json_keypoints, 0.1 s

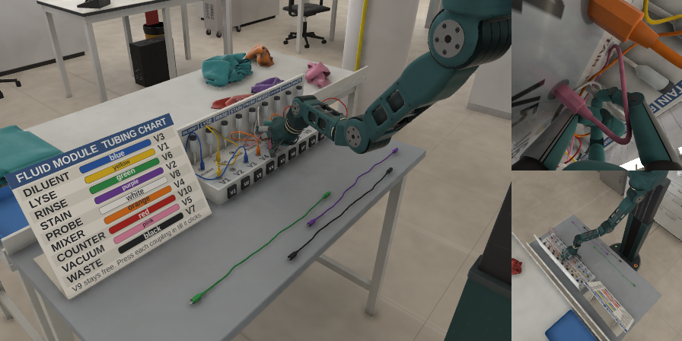R 704 -149 962, 92 -5 -38, 39 1 92, 14, tips 0 30 107, 8 4 148, -7 4 148. Base. Camera -168 782 1625, 59 -60 -54, -72 -69 0
{"arm": {"points": [593.5, -142.4, 1008.4, 697.5, -149.1, 946.5, 710.8, -148.6, 978.2], "thumb": [0.0, 29.7, 106.7], "index": [7.6, 4.4, 148.3], "middle": [-6.9, 4.0, 148.3]}, "base": [0.0, 0.0, 0.000]}

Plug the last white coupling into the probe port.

{"arm": {"points": [592.3, -142.6, 1001.2, 695.2, -149.1, 937.6, 708.7, -148.8, 968.3], "thumb": [0.0, 29.6, 106.8], "index": [-6.6, -3.2, 138.0], "middle": [7.4, -3.6, 138.0]}}
